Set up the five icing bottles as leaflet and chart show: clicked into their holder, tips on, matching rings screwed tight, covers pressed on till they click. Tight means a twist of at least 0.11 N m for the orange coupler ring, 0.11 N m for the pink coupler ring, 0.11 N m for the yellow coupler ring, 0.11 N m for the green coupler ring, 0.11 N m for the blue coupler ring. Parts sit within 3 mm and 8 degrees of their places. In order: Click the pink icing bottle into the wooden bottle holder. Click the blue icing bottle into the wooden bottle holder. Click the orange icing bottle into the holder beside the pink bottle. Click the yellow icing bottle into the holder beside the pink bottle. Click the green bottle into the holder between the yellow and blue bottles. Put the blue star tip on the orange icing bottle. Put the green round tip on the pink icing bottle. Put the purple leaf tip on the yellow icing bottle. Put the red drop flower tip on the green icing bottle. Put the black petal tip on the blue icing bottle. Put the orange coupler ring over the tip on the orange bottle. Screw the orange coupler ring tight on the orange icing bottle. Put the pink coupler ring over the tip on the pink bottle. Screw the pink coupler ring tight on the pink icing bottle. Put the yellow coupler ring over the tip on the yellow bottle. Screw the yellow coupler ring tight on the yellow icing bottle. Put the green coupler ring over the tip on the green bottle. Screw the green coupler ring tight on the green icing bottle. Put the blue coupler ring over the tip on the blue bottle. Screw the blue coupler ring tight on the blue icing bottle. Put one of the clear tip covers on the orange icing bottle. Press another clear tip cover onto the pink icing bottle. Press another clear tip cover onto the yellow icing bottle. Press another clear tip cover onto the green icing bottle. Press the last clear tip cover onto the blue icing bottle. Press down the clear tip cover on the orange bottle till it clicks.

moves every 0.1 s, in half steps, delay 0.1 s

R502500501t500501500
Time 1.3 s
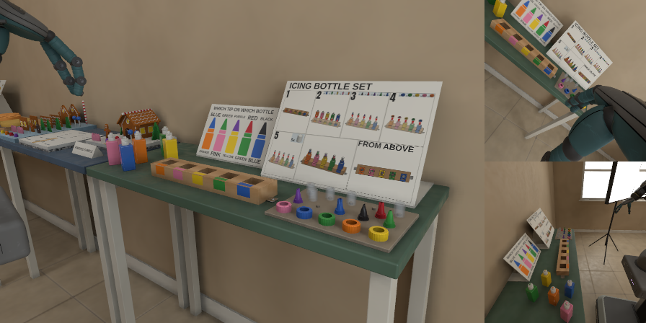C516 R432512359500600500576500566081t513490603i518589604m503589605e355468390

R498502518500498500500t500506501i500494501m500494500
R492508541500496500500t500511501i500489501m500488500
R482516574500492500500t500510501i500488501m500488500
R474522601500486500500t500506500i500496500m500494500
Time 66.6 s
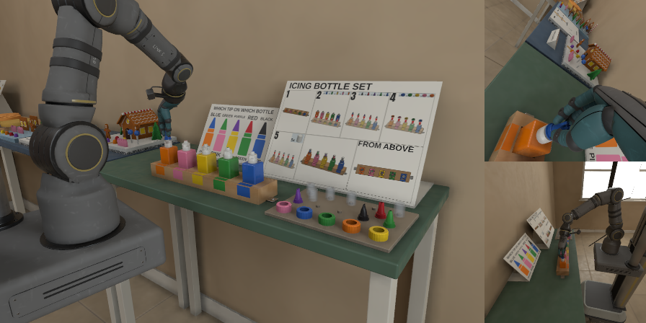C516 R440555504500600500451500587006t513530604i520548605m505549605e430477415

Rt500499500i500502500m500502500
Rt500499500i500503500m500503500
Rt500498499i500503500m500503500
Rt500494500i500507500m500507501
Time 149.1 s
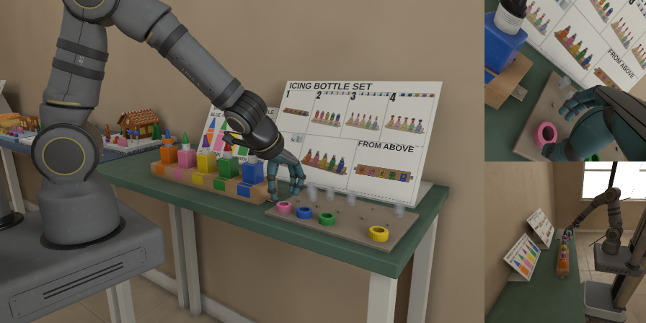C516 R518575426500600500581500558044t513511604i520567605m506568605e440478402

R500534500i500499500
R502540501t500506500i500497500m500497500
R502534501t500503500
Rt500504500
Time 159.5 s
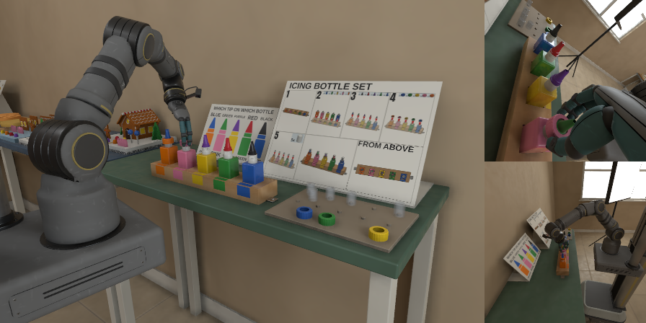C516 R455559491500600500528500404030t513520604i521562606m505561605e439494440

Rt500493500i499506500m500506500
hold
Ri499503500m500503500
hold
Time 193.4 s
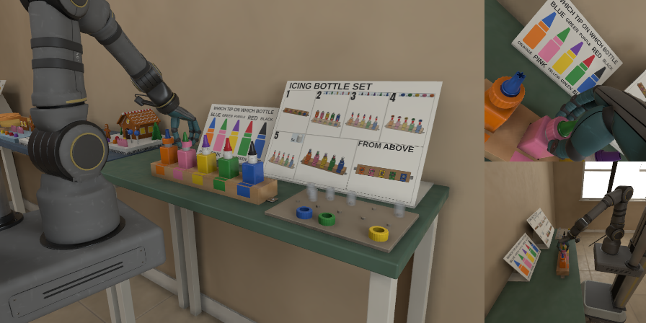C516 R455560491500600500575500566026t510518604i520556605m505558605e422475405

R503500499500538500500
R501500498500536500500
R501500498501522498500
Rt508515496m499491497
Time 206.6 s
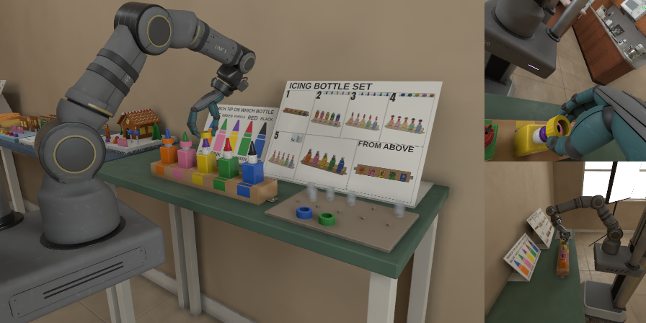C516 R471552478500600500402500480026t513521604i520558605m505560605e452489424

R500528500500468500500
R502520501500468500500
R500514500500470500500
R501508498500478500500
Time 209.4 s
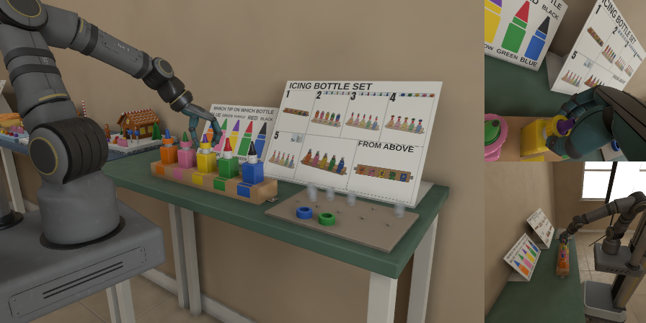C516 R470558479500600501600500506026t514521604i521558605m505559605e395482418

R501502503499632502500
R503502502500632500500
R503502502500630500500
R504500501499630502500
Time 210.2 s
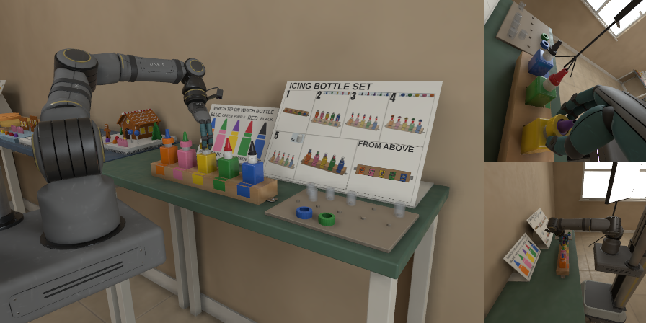C516 R471559479500600500518500402026t514521604i521558605m505559605e403508453

hold
Rt501498500i500501500m500501500
Rt501498500i500502500m500502500
Rt501496500i500504500m500504500
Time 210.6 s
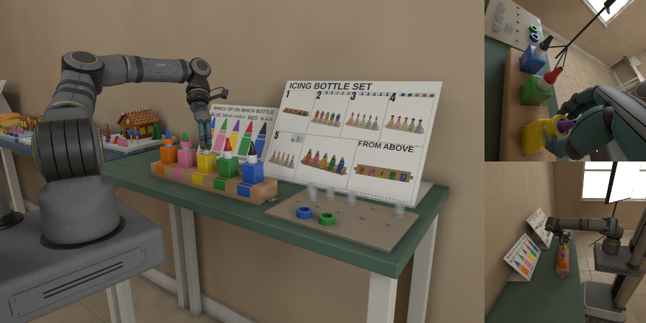C516 R471559479500600500510500401030t514518604i521560605m505561605e406509454

Rt500494500i500507500m500507500
Rt499495500i499505500m500505500
Rm500502500
hold
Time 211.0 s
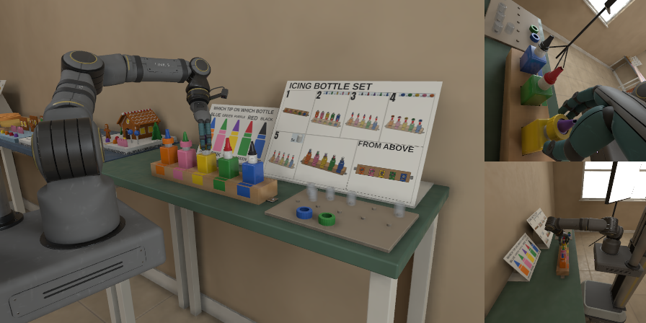C516 R471559479500600500510500401042t513513604i520567605m505567605e406509454

R504498498
hold
hold
R502498497
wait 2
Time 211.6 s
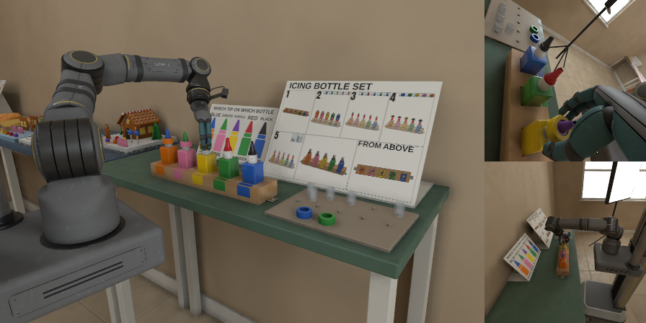C516 R471558479500600500510500401042t513513604i520567605m505567605e406509454

R501498496
R500498493500496500500
R500498493500478500500e483484486
R501498496500454500500
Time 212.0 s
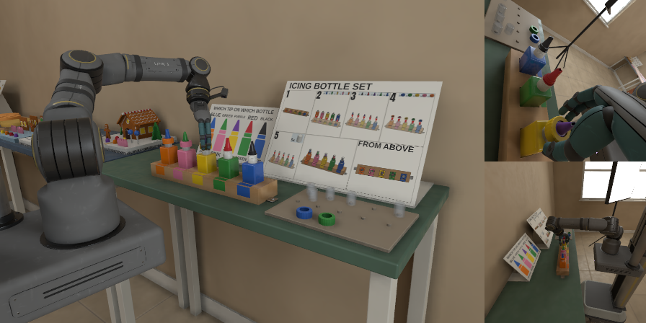C516 R471558478500600500512500401042t513513604i520567605m505567605e406509454

R501496498500420500500
R500496500500394500500
R500496500500376500500
R501498498501370498500e444428400
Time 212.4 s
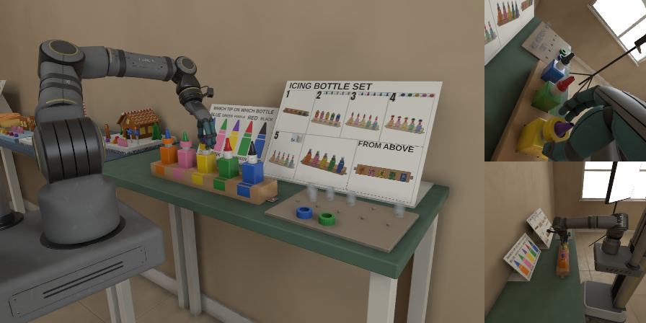C516 R471558478499600500556501417042t513513604i520567605m505567605e398503448

R501498498501368498500
R501500498501366498500
R500500500499366497500
R500500500501368498500
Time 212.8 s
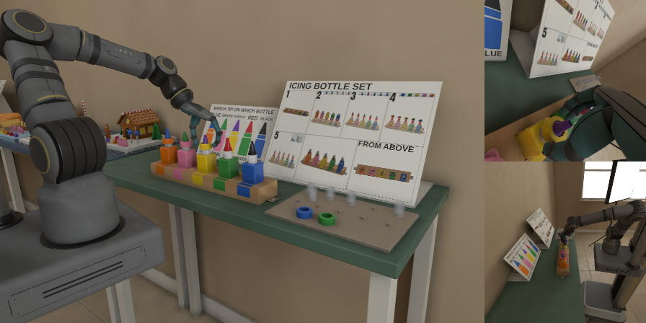C516 R471557478499600500598501481042t513512604i520567605m505567605e391491430

R500500500501376498500
R501502498500384500500
R501504498500394500500
R503506499500404500500
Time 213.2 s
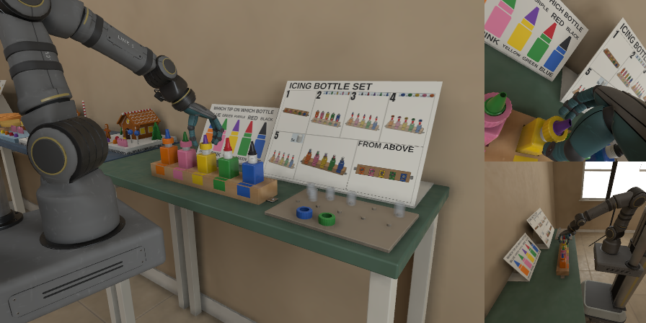C516 R470557478500600500586500552042t513512604i520567605m505567605e402478409

R503504499500410500500
R504504498498414499500
R504500498500410500500
R504498501501406498500
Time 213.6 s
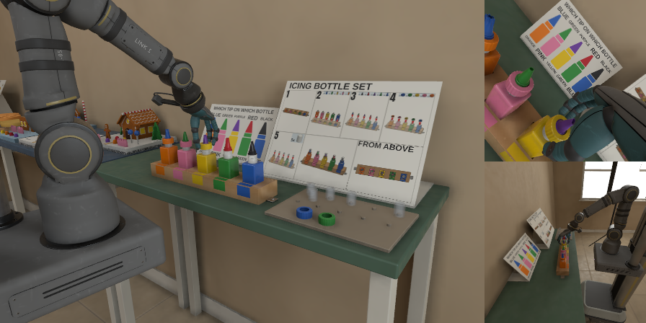C516 R470558478499600499547501588042t513512604i520567605m505567605e416474400

R503498502503396499500
R503498502503384499500
R504498501503374499500
R504498501502368501500
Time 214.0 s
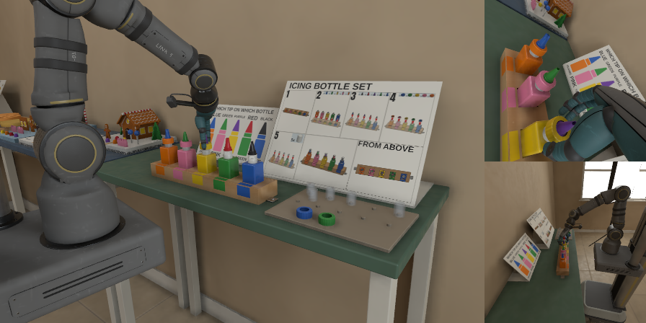C516 R470558478500600499496501600042t513512604i520567605m505567605e426475403

R503500499500366500500
R501500498500368500500
R501500498500368500500
R503500499500368500500t499502500i500499500m500499500
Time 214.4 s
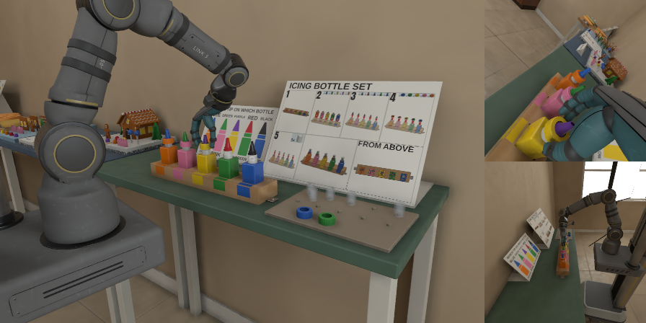C516 R470558478500600500420500560042t513512604i520567605m505567605e440479413

R503500499500368500500t499505500i500495500m500495500
R503500499500370500500t500505500
R500500500500386500500t500505500i500495500m500495500
R500502500500406500500t500504500i500495500m500495500
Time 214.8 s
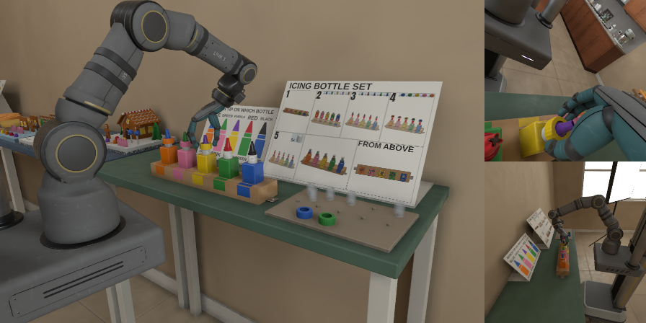C516 R471558478500600501401500487034t513517604i520563605m505563605e451488424

R500502500498440499500t500504500i500495500m500495500
R501504498498468499500t500499500i500495500m500495500
R500504500t500501500i500499500m500499500
R500506500500498500500t500508499i500498500m500498499
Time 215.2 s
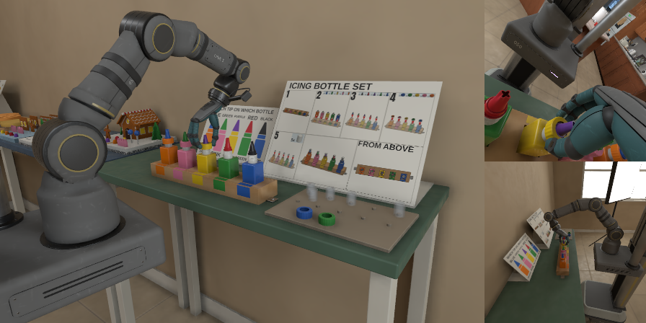C516 R471558478500600500411500454029t513518605i520558605m505559605e452492429

R502504501500516500500t501515497i499496499m500496498
R501504498500538500500t501518495i499493498m500493497
R501502498500572500500t500516496
R501502498500602500500t501516496i499492498m500491498
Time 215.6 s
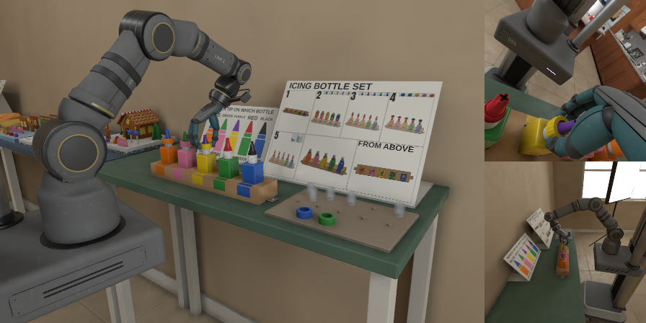C516 R471559478500600500407500464026t513520604i520558605m505559605e452492429

R501502498500624500500
R501502498502632501500
R501502498502634501500
R503500499501634503500
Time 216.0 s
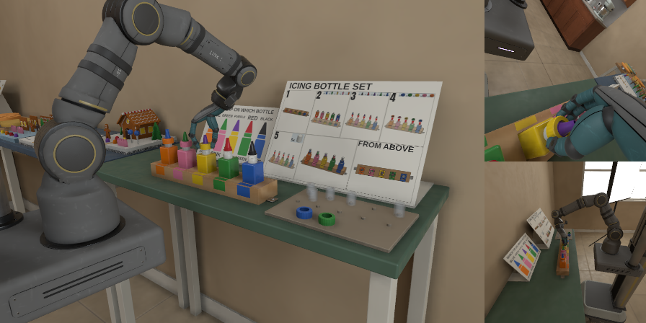C516 R470559478500600500405500532026t513520604i520557605m505558605e449485420

R503500499499634502500
R503502499499634502500
R504502498500634500500
R502502497500634500500
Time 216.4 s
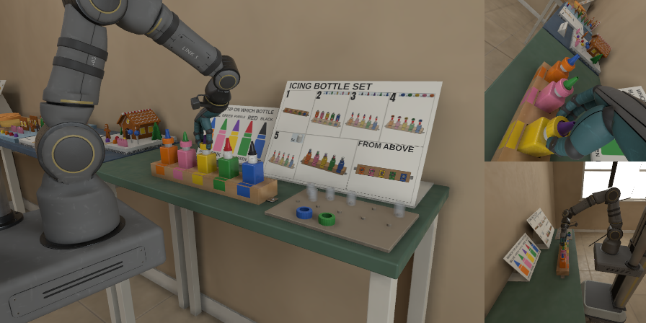C516 R470559478500600500456500590026t513520604i520557605m505559605e436477410

R502502497500622500500
R501502498500608500500
R501502498500598500500
R500502500500590500500e449502493
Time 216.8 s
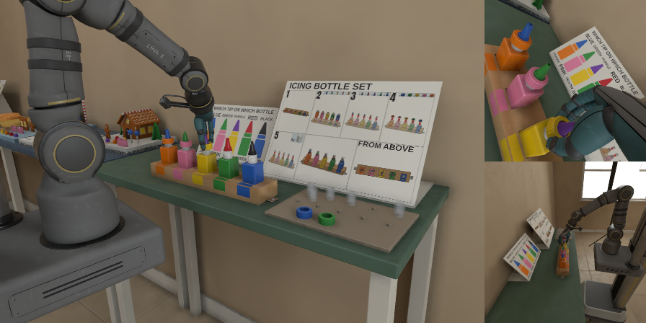C516 R471559478499600500526500597026t513520604i520557605m505559605e422474402

R502502501501584498500
R502502501500580500500
R502500501500584500500
R502500501497596501500e427520560
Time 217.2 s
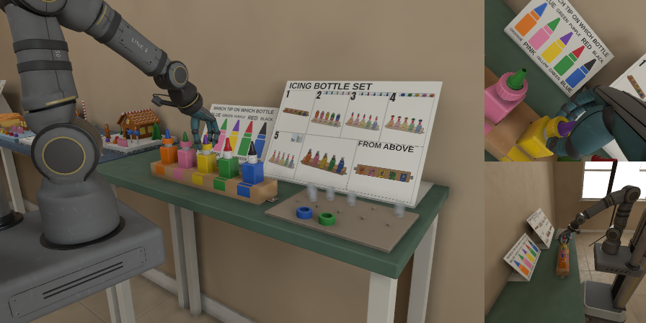C516 R470559478499600501569500572026t513520604i520557605m505559605e414475402

R503500499498610499500
R503502499498622499500
R502504501500628500500
R500504500500632500500
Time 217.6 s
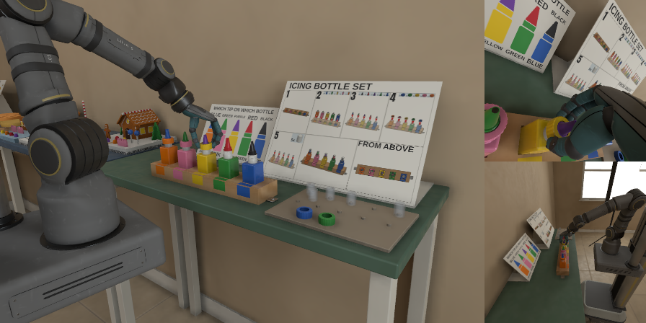C516 R471559478500600500599500516026t513520604i520557605m505559606e401479413

R500504500499632502500
R501504498499632502500
R503502499499632502500
R503502499499632502500
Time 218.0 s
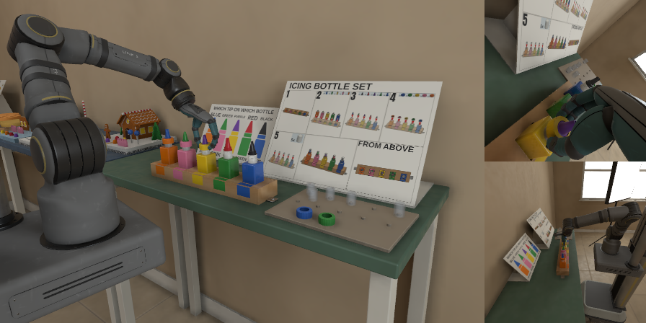C516 R471559478500600500581500441026t513520604i520557605m505559605e394492434

R501502498499624502500
R502502497499604502500e566544560
R502500497500578500500t502511498i499495499m500494498
R501498498502544501500t500503500i500499500m500499500
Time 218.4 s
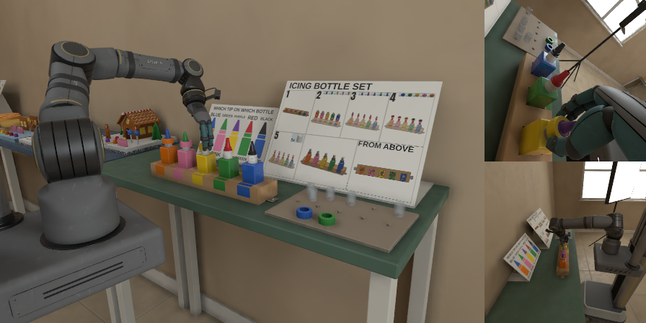C516 R471559478500600500524500403026t513520604i520557605m505558605e403504450

R501498498502520501500t500499500i500501500m500501500
Rt500499500i500502500m500502500
Rt500499500i500502500m500502500
Rt500498500i500503500m500503500
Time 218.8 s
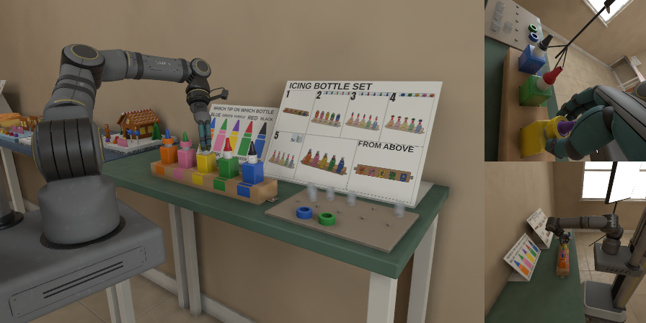C516 R471559478500600500510500400030t512517605i520559605m505560606e407506452

Rt500494500i500506500m500506500
Rt500494500i500506500
Rt500496500
Rt500499500
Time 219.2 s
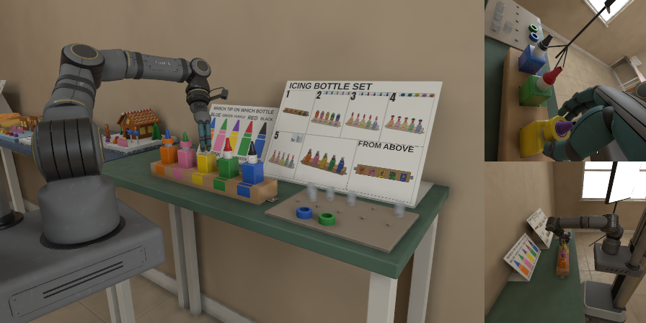C516 R471559478500600500510500400039t512513605i520564605m506565606e407506452

R503498499i500501500
hold
R502496501500488500500
R500498500500468500500
R500496500500436500500
R501496498500404500500
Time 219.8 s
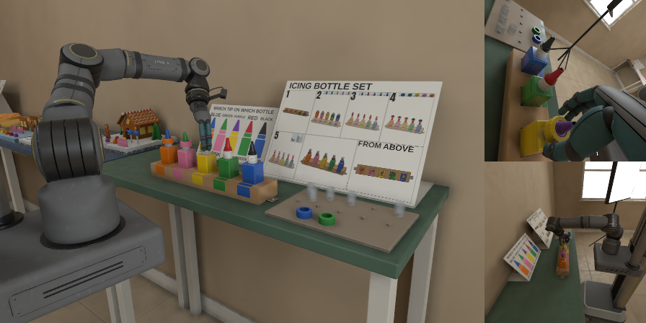C516 R471559478500600500516500401042t512512605i520566605m506567606e406505452

R501494498501382498500e436440422
R501494498501372498500
R501494498501368498500
R501496498500366500500
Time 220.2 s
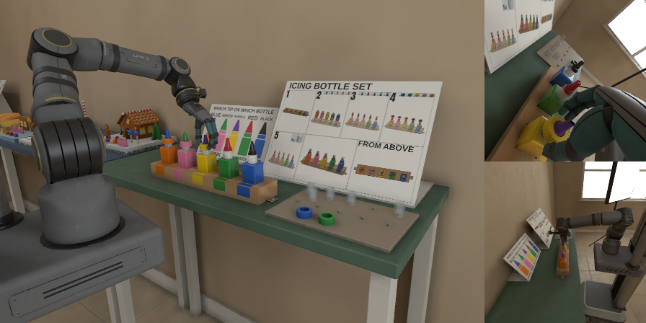C516 R471558478499600501571501429042t512512605i520566605m505567606e396496440

R500498500498366499500
R500500500501368498500
R500502500501372498500
R501502498502380501500
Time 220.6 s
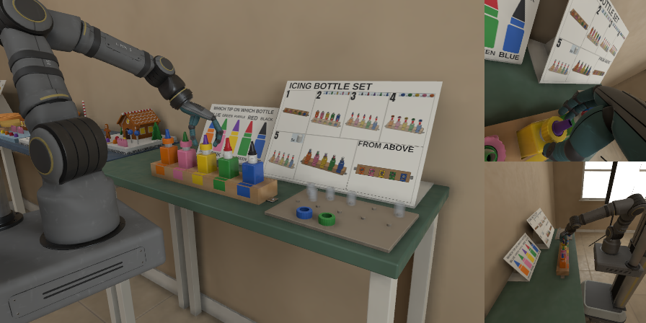C516 R471557478500600500600500501042t512512605i520566605m505567606e396483420

R501504498500388500500
R503506499500400500500
R503504499501410498500
R504502498500416500500
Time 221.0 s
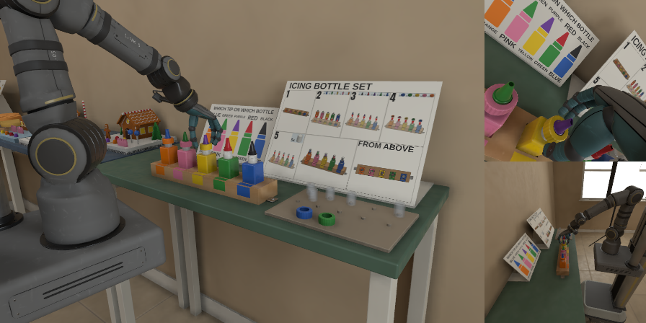C516 R470558478499600500577501564042t512512605i520566605m505567606e410475403

R504500498500414500500
R503500499500412500500
R503498502501406498500
R503498502503394499500
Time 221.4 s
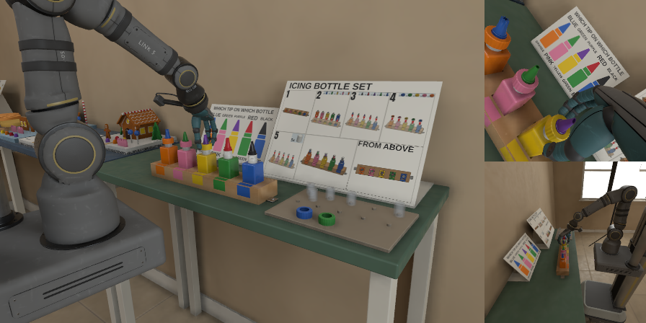C516 R470558478499600499536501593042t512512605i520566605m505567606e419474400

R503498502503382499500
R504498501503372499500
R504498501503368499500
R504500498500366500500
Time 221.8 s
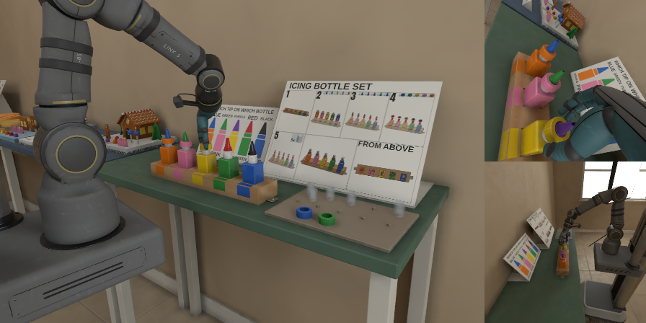C516 R470558478500600500471500596042t512512605i520566605m505567606e430476407

R503500499500368500500
R503500499500368500500
R501500498500368500500t500503500i500497500m500497500
R501500498500368500500t500505500i500495500m500494500
